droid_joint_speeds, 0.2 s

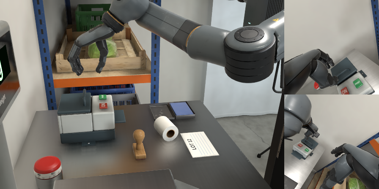R joints 53 72 -34 139 63 -94 71, 498 -152 333, 0 0 -100, 100 0 0, 96, tips 17 -13 122, 29 106 124, 6 107 125, -18 107 121. L joints 60 36 -57 98 32 -81 67, 660 26 212, 7 0 -100, -100 1 -7, 35, tips 17 -22 123, 26 -73 124, 6 -75 124, -15 -77 121. Torso joints 780. Camera 634 839 482, -14 -90 -40, -99 15 0

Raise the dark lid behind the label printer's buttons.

[0.00, 0.00, 0.00, 0.01, 0.00, 0.00, 0.00, 0.00, 0.000, 0.000, 0.000, 0.000, 0.000, 0.000, 0.000, 0.000, 0.000, 0.000, 0.000, 0.000, -0.02, -0.25, -0.18, -0.40, -0.20, 0.27, 0.05, 0.57, 0.000, 0.000, 0.000, 0.000, 0.000, 0.000, 0.000, 0.000, 0.000, 0.000, 0.000, 0.000, 0.002]
